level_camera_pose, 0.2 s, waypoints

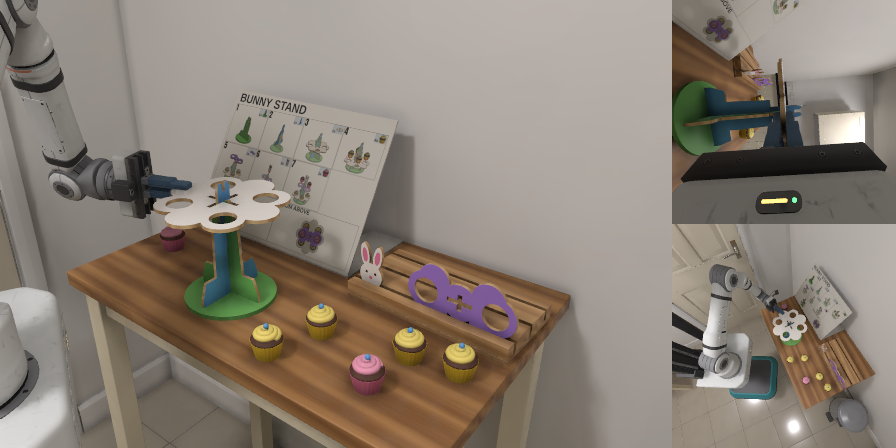R -261 377 944, 95 0 -30, 0 -100 0, 6. Base. Camera 553, 0 42 91, 100 0 0
R435594486595500470500400500006 B500500500

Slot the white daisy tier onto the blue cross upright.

R435598486596499470499400500000
